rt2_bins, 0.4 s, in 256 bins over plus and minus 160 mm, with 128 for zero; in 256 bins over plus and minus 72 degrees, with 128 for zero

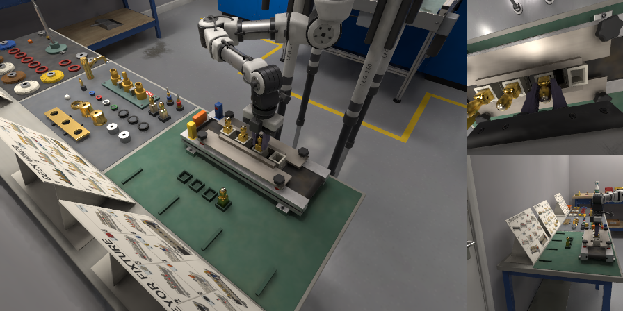R 584 10 116, 0 0 -100, 1 100 0, 22. Base. Camera 1120 323 715, -54 -42 -73, -61 79 0

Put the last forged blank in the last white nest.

0 128 128 130 128 128 128 170 128 128 128
